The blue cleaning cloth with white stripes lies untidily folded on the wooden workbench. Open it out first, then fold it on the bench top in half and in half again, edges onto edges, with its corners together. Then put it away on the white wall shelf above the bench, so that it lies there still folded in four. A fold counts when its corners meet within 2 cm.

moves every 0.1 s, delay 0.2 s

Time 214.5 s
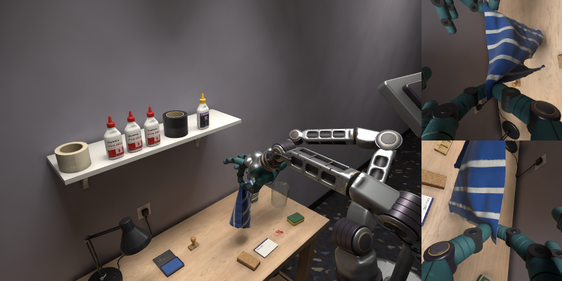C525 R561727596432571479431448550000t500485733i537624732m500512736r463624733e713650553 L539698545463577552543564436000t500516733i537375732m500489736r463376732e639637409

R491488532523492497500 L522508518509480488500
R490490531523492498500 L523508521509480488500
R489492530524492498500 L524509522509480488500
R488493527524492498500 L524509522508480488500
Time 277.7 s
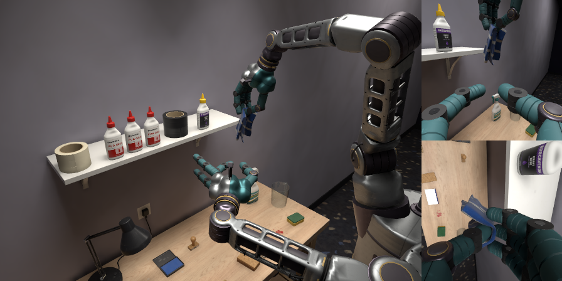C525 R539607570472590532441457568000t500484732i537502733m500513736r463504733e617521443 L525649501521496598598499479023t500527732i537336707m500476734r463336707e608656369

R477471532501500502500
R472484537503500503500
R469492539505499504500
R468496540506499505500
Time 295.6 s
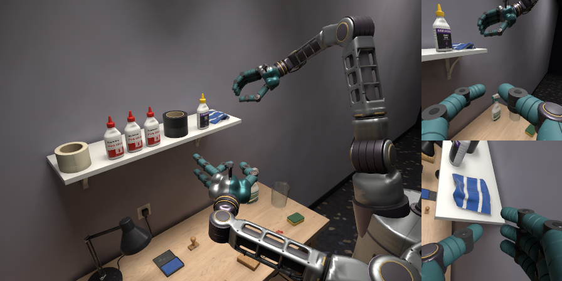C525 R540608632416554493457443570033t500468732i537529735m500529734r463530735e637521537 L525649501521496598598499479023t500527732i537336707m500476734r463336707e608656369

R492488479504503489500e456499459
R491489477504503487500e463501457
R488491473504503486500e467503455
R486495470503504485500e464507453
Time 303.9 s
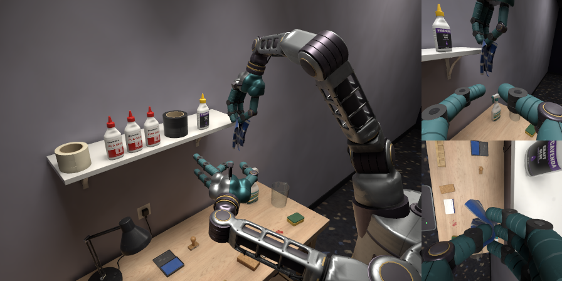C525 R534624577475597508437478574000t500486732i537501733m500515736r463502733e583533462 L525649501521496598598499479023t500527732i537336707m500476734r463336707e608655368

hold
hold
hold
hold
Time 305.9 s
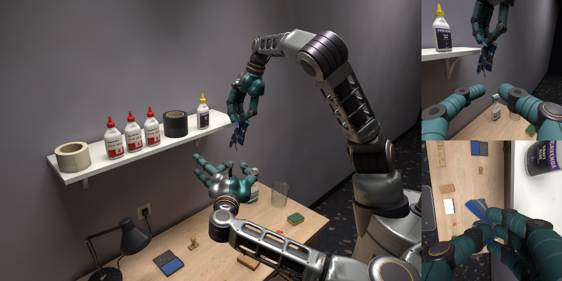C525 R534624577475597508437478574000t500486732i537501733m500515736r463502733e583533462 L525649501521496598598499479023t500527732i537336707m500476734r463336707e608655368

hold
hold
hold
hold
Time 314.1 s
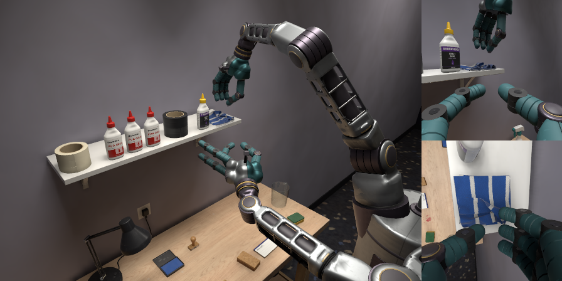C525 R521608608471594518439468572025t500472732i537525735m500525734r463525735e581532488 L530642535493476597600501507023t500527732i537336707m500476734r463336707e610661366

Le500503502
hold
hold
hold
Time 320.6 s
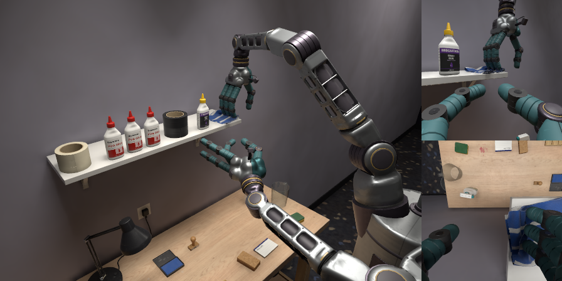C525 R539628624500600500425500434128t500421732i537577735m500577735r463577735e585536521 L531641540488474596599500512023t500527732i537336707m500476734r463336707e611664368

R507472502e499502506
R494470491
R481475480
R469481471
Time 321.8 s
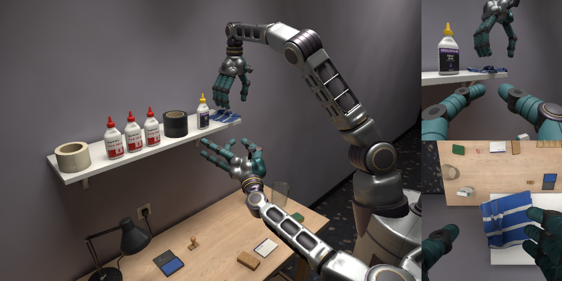C525 R529613616501600500425501434128t500421732i537577735m500577735r463577735e585535518 L532641540488474596599500512023t500527732i537336707m500476734r463336707e611664368

R501498498 L501499499
R502498499
hold
hold
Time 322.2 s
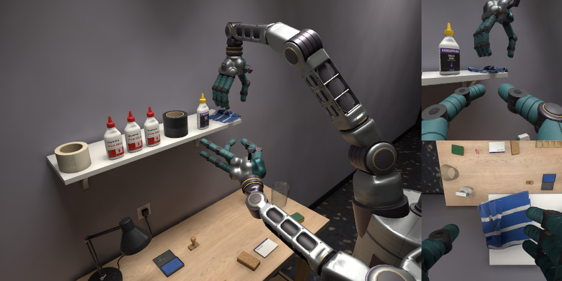C525 R528613615500600500425501434128t500421732i537577735m500577735r463577735e585535518 L531641540488474596599500512023t500527732i537336707m500476734r463336707e611664368

hold
R496501483501495499500t500506500i500495500m500495500r500495500e505494495
R489505467502490498500t500511500i500489500m500489500r500489500e518484490
R485505457504487497500t500512500i500489500m500488500r500488500e522482488
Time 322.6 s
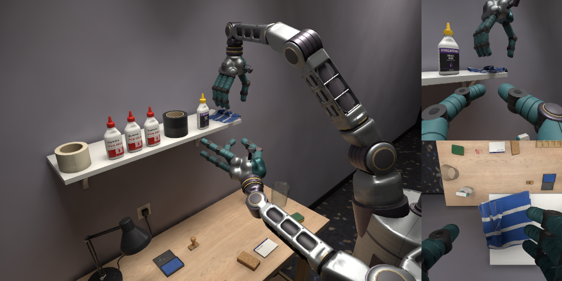C525 R529613615501600500425501434128t500421732i537577735m500577735r463577735e585535518 L531641540488474596599500512023t500527732i537336707m500476734r463336707e611664368

R486503460504487497500i500488500m500488500r500488500e514488489 L502498498
R492501475502492498500t500507500i500488500m500488500r500488500
R499499491500497499500t500510500i500488500m500488500r500488500
R503499501t500511500i500488500m500488500r500488500 L502499503
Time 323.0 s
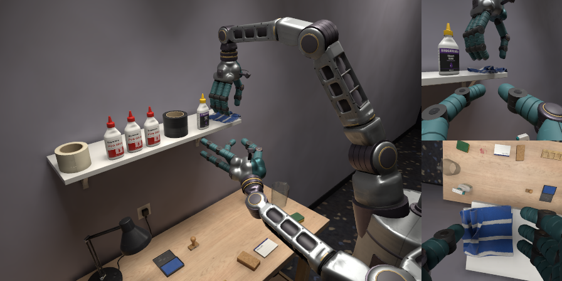C525 R522616599504600506438507422104t500432732i537565735m500564735r463564735e596526513 L531641539488474596599500512023t500527732i537336707m500476734r463336707e611664368

Rt500512500i500488500m500488500r500488500
Rt500512500i500488500m500488500r500488500
Rt500512500i500487500m500488500r500488500
Rt500512500i500487500m500488500r500487500 L502497497
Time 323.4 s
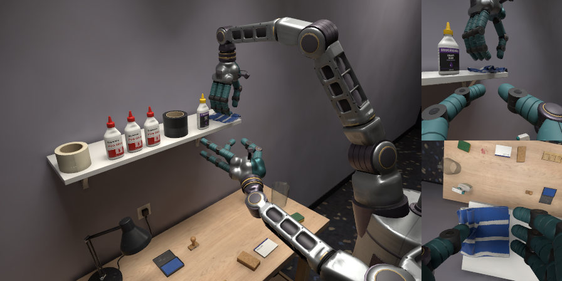C525 R522617599505600506439508421078t500443732i537550735m500549735r463550735e596526512 L531642541488474596599500512023t500527732i537336707m500476734r463336707e611664369

R505497498t500513500i500487500m500488500r500487500
Rt500513500i500487500m500488500r500487500
Rt500513500i500487500m500488500r500487500 L503499501
Rt500513500i500487500m500488500r500488500
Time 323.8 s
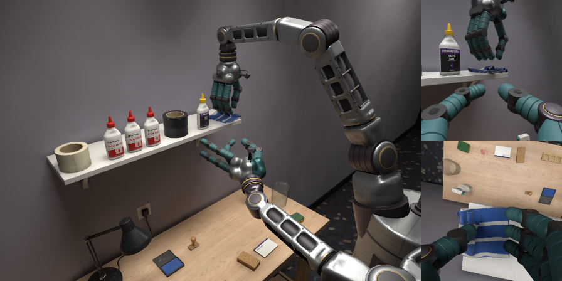C525 R522616598505600506439507421050t500457732i537535735m500535735r463534735e596526512 L531641539488474596599500512023t500527732i537336707m500476734r463336707e611664368

Rt500513500i500494500m500494500r500494500
Rt500511500i500495500m500494500r500495500
Rt500506500
Rt500501499i500497499m500498499r500498499
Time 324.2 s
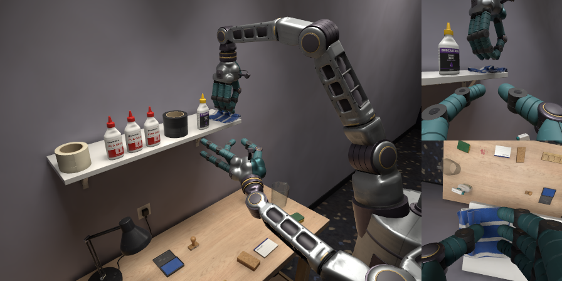C525 R522616599505600506439507421023t500472732i537522735m500523735r463522735e597526512 L531641540488474596599500512023t500527732i537336707m500476734r463336707e611664368

Rt500502500i500499500m500499500
Rm500499500
hold
Rt500501500 L502498500
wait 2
R503498500
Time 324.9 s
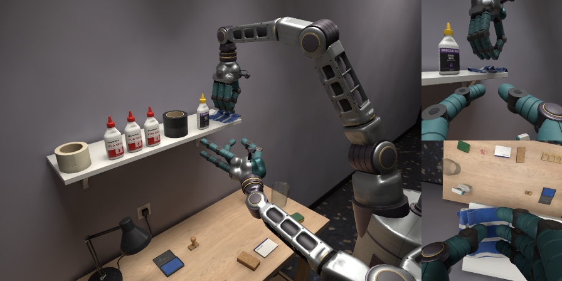C525 R522616599505600506439507421014t500477732i537520735m500520735r463520734e597526512 L531641540488474596599500512023t500527732i537336707m500476734r463336707e611664368

R502498500
R502498500
hold
hold
R503508499
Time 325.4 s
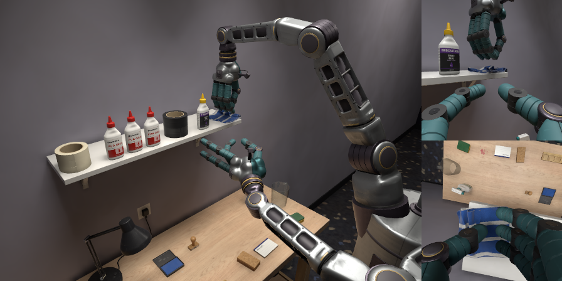C525 R522616599505600506439507421014t500477732i537520735m500520735r463520734e596526512 L531641540488474596599500512023t500527732i537336707m500476734r463336707e611664368

R503518499
R502523499
R501521499
R502516499
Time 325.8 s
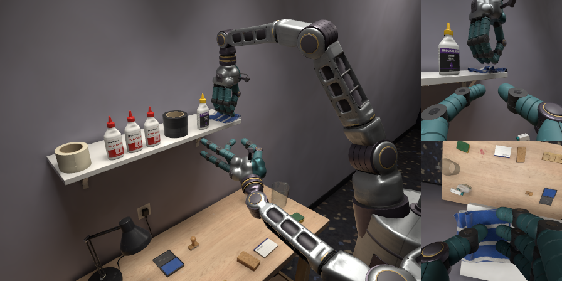C525 R522622599505600505439507421014t500477732i537520735m500520735r463520734e595526512 L531641540488474596599500512023t500527732i537336707m500476734r463336707e611664368

R503510498
R503503499
hold
hold
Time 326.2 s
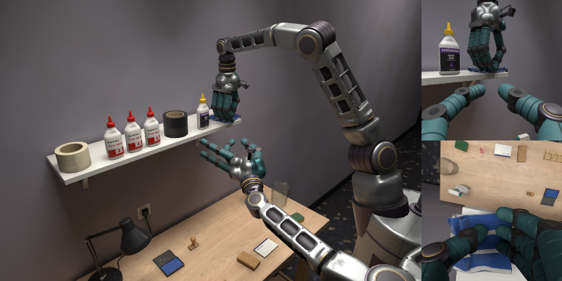C525 R522629599505600505439507421014t500477732i537520735m500520735r463520734e594527512 L531641540488474596599500512023t500527732i537336707m500476734r463336707e611664368

hold
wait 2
R503499499
R503500499
hold
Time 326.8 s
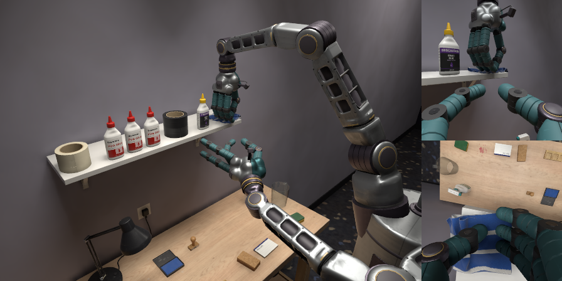C525 R522629599505600506439507421014t500477732i537520735m500520735r463520734e594527512 L531641540488474596599500512023t500527732i537336707m500476734r463336707e611664368

Rm500501500r500500501
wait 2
Rt500495500i500505500m500507501r500507501
R503499500499501501500t500489500i500511500m500514501r500514501
R502499500t500484500i500516499m500522500r500522500
R502499500499501500500t500481500i500518500m500528500r500528500
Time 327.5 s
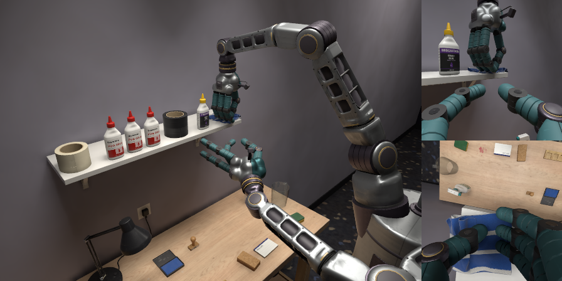C525 R522629599505600506439507421015t500477732i537521735m500520734r463520735e594527512 L531641540488474596599500512023t500527732i537336707m500476734r463336707e611664368

R502499500500501500500t500485500i500515500m500527499r500527499
R502500500500502500500t500490500i500509500m500521499r500521499
Rt500494500
R502499500500501500500t500495500m500507500r500506500
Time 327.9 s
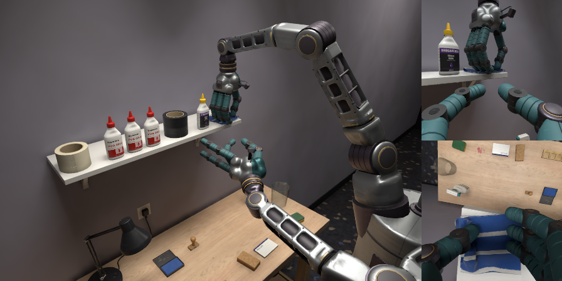C525 R522629599504600504437505422058t500459732i537540735m500545734r463545734e594527513 L531641540488474596599500512023t500527732i537336707m500476734r463336707e611664368

R502499500499501500500t500503499i500498500m500503501r500503501
Rt500507498i500496499m500497501r500497501
R502499500500501500500t500510498i500495499m500494501r500494501
hold
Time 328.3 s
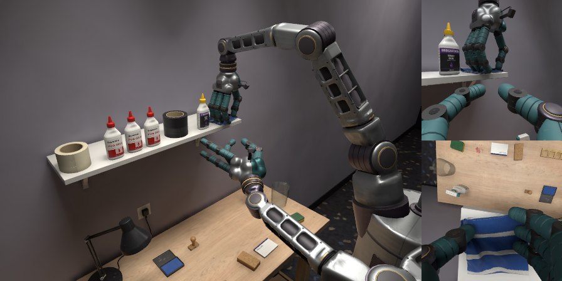C525 R522629599503600503436505424075t500453732i537544735m500557733r463556733e593528513 L531641540488474596599500512023t500527732i537336707m500476734r463336707e611664368

R502499500500502500500
R502499500500502500500t500504500i500498500m500497500r500497500
R502499501t500502500
R502499501500501500500t500500501m500499501
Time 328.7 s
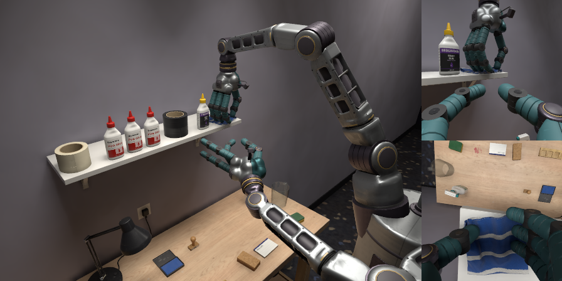C525 R521629599503600503435504424061t500462730i537539734m500551734r463551734e593528513 L531641540488474596599500512023t500527732i537336707m500476734r463336707e611664368

R503499501500502500500
Rt500498501
R502499500i500500501r500499501
R502499500501501500500
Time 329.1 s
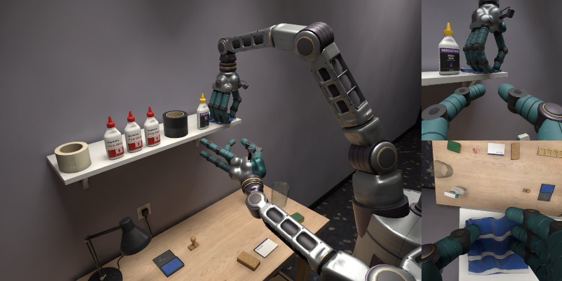C525 R521629600502600502433503426058t500463731i537538734m500550734r463550734e593528513 L531641540488474596599500512023t500527732i537336707m500476734r463336707e611664368

hold
hold
R502499501500501500500t500499501
Rt500490502i500509501m500506501r500506501
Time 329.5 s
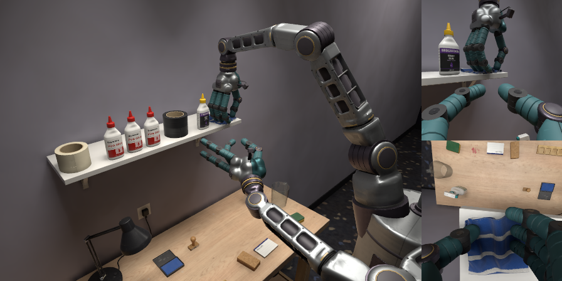C525 R521629600502600502432503427059t500462731i537538735m500549734r463549735e593528513 L531641540488474596599500512023t500527732i537336707m500476734r463336707e611664368

R503499502500501500500t500474502i500524501m500517501r500517501
R503499501500501500500t500464500i500534500m500523500r500523500
Rt500466498i500528499m500522499r500522499
R502500500500501499500t500476498m500518499r500518499
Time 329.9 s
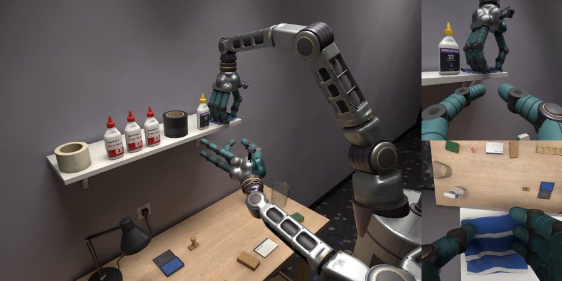C525 R521629600501600502431502428080t500449733i537552736m500557735r463557735e593528514 L531641540488474596599500512023t500527732i537336707m500476734r463336707e611664368

R502499500500502499500t500490499m500512499r500512499
R501499500t500498500m500508500r500508499
R502499500501501500500m500504500
R503499501501501500500m500501500r500501500
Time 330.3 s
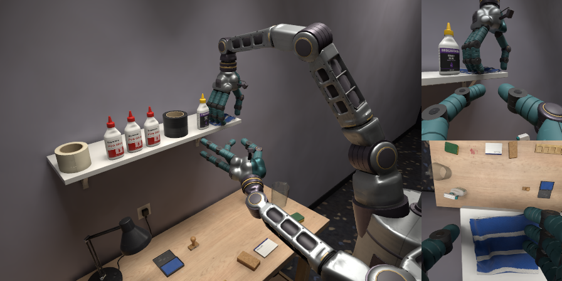C525 R521629601502600501430502429128t500422731i537573735m500579734r463578734e592529514 L531641540488474596599500512023t500527732i537336707m500476734r463336707e611664368

Rm500499500r500499500
R502499501500501500500m500497500r500497501
Rm500496501r500496501
R502498501500501499500m500495501r500496501
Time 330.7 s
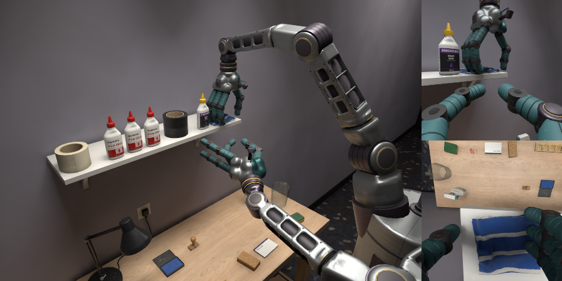C525 R521629601501600501429502430129t500423732i537573734m500581734r463580734e592529514 L531641540488474596599500512023t500527732i537336707m500476734r463336707e611664368

R503498501501501499500m500495501r500496501
R503499500501502500500m500495500r500496500
R503499500r500496500
R503499501m500496500r500496500
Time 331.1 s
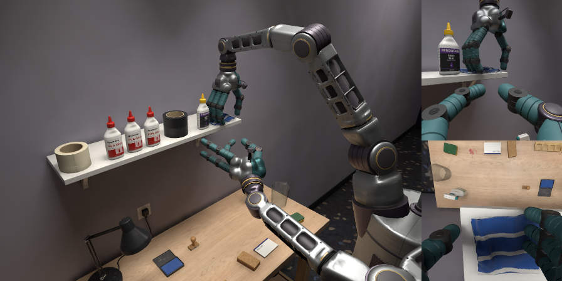C525 R521629601501600501428502431126t500423732i537573734m500577735r463577735e591529514 L531641540488474596599500512023t500527732i537336707m500476734r463336707e611664368

R503499501500501499500
R502499501
R502498501501502499500
hold
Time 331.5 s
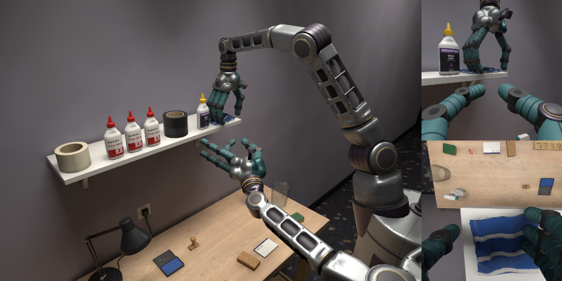C525 R521629602501600501427501432123t500422732i537573734m500574734r463574734e591529514 L531641540488474596599500512023t500527732i537336707m500476734r463336707e611664368

R503499500
R503499501500501500500
R503499501500502500500
Rm500500501r500500501e488508498
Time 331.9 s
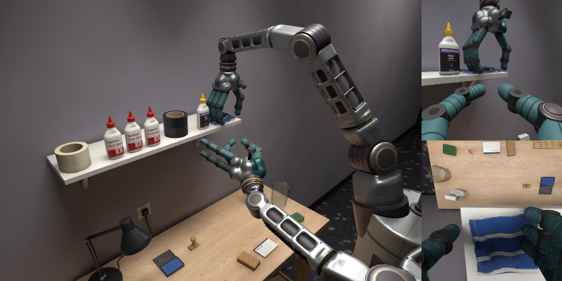C525 R521629602501600501426502433122t500422732i537573734m500573734r463573734e590530514 L531641540488474596599500512023t500527732i537336707m500476734r463336707e611664368

R502498500
hold
hold
R503499500m500501500
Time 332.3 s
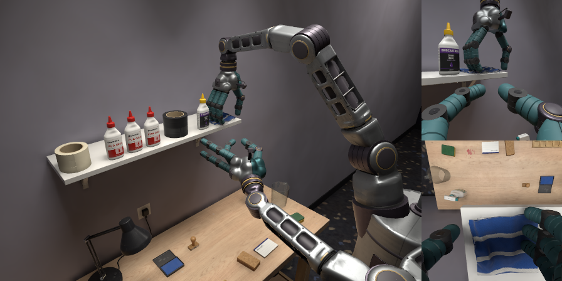C525 R521629603501600501425501434122t500422732i537573734m500573735r463573735e589530514 L531641540488474596599500512023t500527732i537336707m500476734r463336707e611664368

R504499501r500501500
R508499504
R512499508r500501499
R516499511
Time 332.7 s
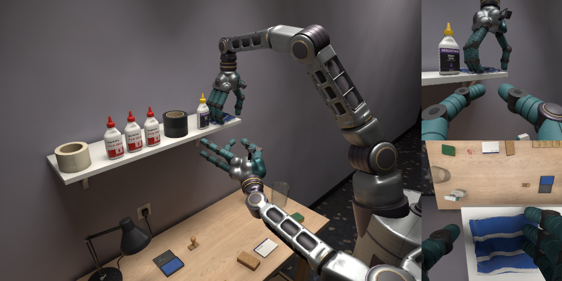C525 R521629603501600501425501434123t500422732i537573734m500574735r463574735e589530514 L531641540488474596599500512023t500527732i537336707m500476734r463336707e611664368

R516499511m500500499
R511498507r500499500
R506498502
Rm500499500
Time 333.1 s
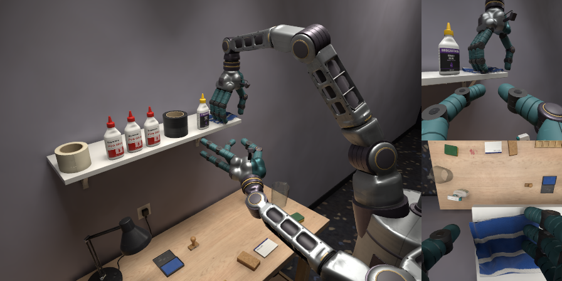C525 R526629607501600500425501434124t500422732i537573734m500575735r463575734e591530516 L531641540488474596599500512023t500527732i537336707m500476734r463336707e611664368

hold
Rr500499500
R503497500t500503500i500497500m500496500r500496500
R504489500t500505500i500496500m500495500r500495500
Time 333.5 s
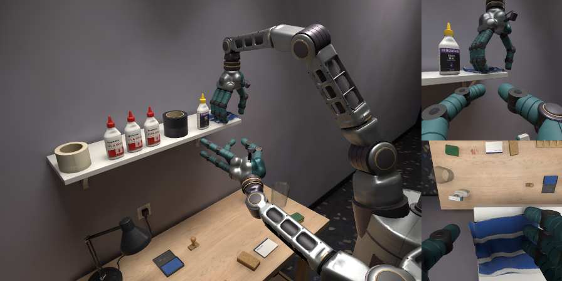C525 R526629607501600501425501434123t500422732i537573734m500574734r463574734e591530516 L531641540488474596599500512023t500527732i537336707m500476734r463336707e611664368

R504482499499502501500t500505500i500496500r500495500
R505486498497508504500t500502500i500499500m500499500r500499500
R507497497495513507500t500505500i500497500m500497500r500498500
R508505498494515509500t500501500i500499500m500499500r500499500
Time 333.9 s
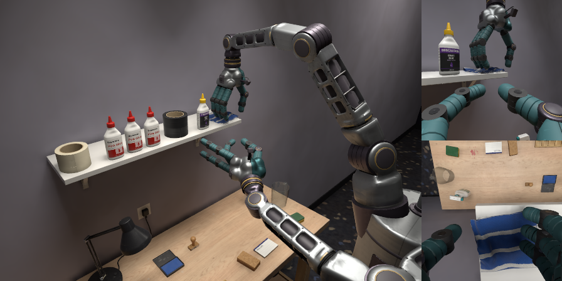C525 R526625607500600500423500436115t500426732i537570734m500570734r463570734e592529516 L531641540488474596599500512023t500527732i537336707m500476734r463336707e611664368

R507506498494514509500t500504500i500498500m500497500r500497500
R506507498496510507500t500500501i500500501m500500501r500499500
R504509498498505504500t500500501i500500501e498500500
R503510497499502502500t500499500i500501500m500501500r500501500e491504499
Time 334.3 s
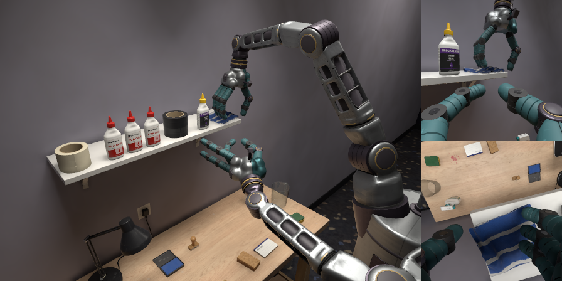C525 R528628606488599493412486454111t500429732i537569735m500568734r463569734e598527518 L531641540488474596599500512023t500527732i537336707m500476734r463336707e611664368

R502510498i500500499
hold
R503500500
hold
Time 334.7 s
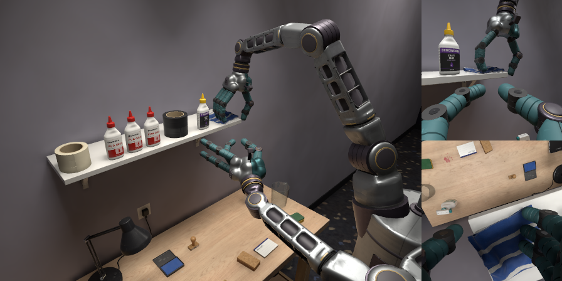C525 R528633606485599492411483457112t500428732i537569735m500569734r463569734e599526518 L531642540488474596599500512023t500527732i537336707m500476734r463336707e611664368

hold
R503499500497500506500
R503499500495500511500
R502498505496500510500
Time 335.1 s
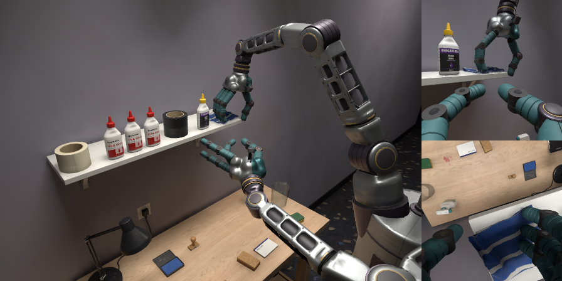C525 R528633606484598492412482457113t500428732i537569734m500569734r463569734e600526518 L531641540488474596599500512023t500527732i537336707m500476734r463336707e611664368

R499497506499500504500 L504497501
R497499504502500497500
R497502500503500493500 L500499499
R499502498503500495500
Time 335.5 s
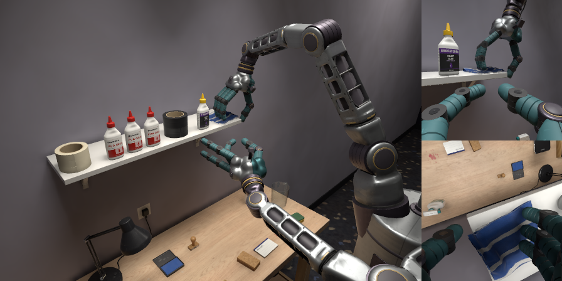C525 R527633608475596487414471458112t500428732i537569734m500569734r463569734e601526521 L532641540488474596599500512023t500527732i537336707m500476734r463336707e611664368

L502498499
hold
Ri500500501
R503499500i500499501
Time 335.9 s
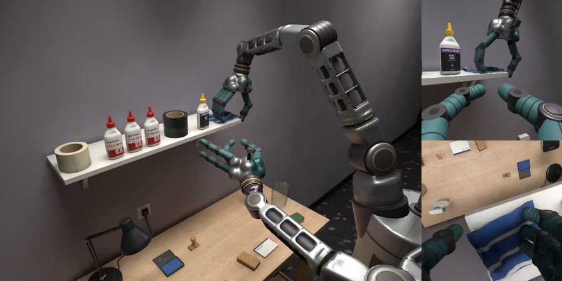C525 R526634608480597490413477457112t500428732i537569734m500569734r463569734e598527520 L531641540488474596599500512023t500527732i537336707m500476734r463336707e611664368

hold
R501499499t500505500i500495500m500495500r500495500
R500499499i500495500
R500499498500500500500t500505500i500495500m500495500r500495500
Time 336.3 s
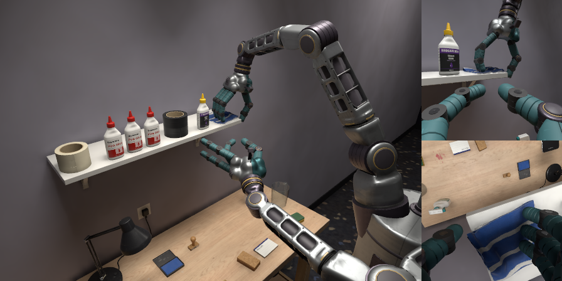C525 R526634608479597490413477457112t500428732i537570735m500569734r463569734e598527520 L531641540488474596599500512023t500527732i537336707m500476734r463336707e611664368

R500500498t500504500i500495500m500496500r500496500
Rt500502500i500499500m500499500r500499500
R501499499t500505500i500498500m500497500r500497500
R501499499t500501500i500499500m500499500r500499500
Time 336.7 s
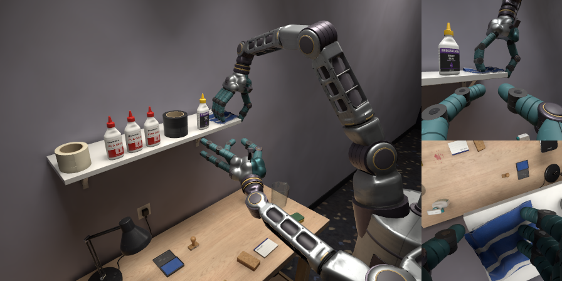C525 R525634607479597489413476457103t500433732i537565734m500564734r463564734e598527520 L531641540488474596599500512023t500527732i537336707m500476734r463336707e611664368

Rt500503500i500498500m500498500r500498500
Rt500499500i500497500
hold
Rt500499500
Ri500497501
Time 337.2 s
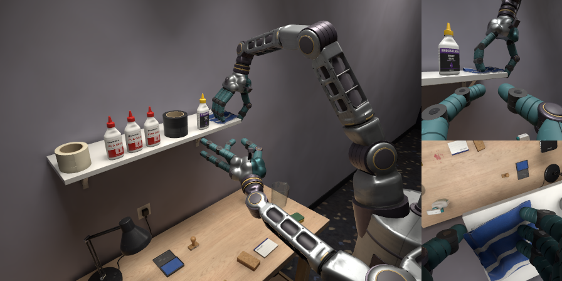C525 R525633607479597489413476457099t500435732i537564734m500563734r463563734e598527520 L531641540488474596599500512023t500527732i537336707m500476734r463336707e611664368

Rm500498501r500499501
R502498499501500498500i500497501r500498501
R502497499502500496500i500497500
R501496499504500493500i500497500
R501495499505500491500i500497500r500499500
R501495498505500491500
R501495498504500491500
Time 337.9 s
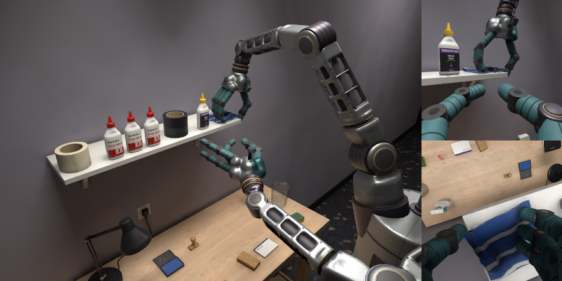C525 R525632607483598491412481457099t500435732i537563735m500562735r463562735e596528519 L531641540488474596599500512023t500527732i537336707m500476734r463336707e611664368

R501496499503500493500
R502498499502500495500i500498500m500500499r500500499
hold
R504500500501500499500
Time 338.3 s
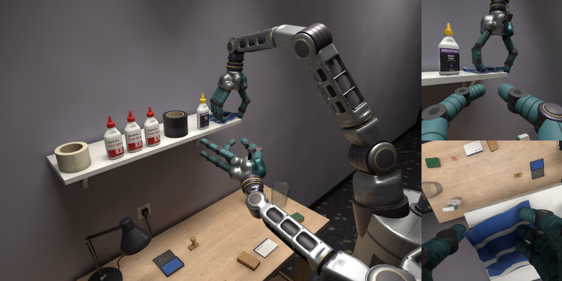C525 R524631607493600496410492456098t500435732i537562735m500562735r463562735e592530517 L531641540488474596599500512023t500527732i537336707m500476734r463336707e611664368

Ri500499500
hold
R502499500502500497500t500506500i500494500m500494500r500494500e485508496
R501497499503500494500t500511500i500488500m500489500r500489500e479511493
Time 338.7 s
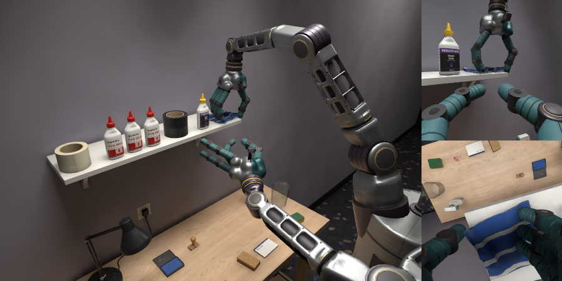C525 R524630607494600497410493456098t500435732i537562735m500562734r463562734e591530516 L531641540488474596599500512023t500527732i537336707m500476734r463336707e611664368

R499496497504500492500t500512500i500488500m500488500r500488500
R498496497504500492500t500501500i500499500m500499500r500499500
R498496498504500493500t500504499i500498500m500498500r500498500
R499498498503500495500t500507499i500497500m500497500r500497500
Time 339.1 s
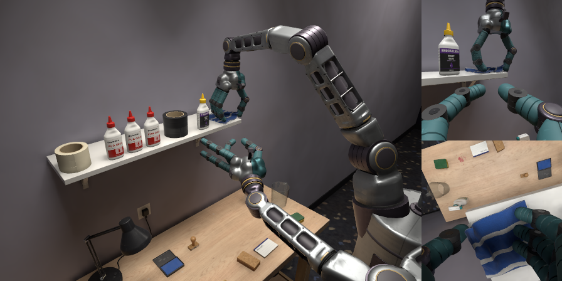C525 R524629606500600499410500456082t500443732i537553734m500553734r463554734e587532514 L531641540488474596599500512023t500527732i537336707m500476734r463336707e611664368

R499498498502500497500t500509499i500496500m500495500r500495500 L503498500
R500499498502500497500
R500499498t500506500i500496500m500496500r500496500
R499499498i500496500m500496500r500496500
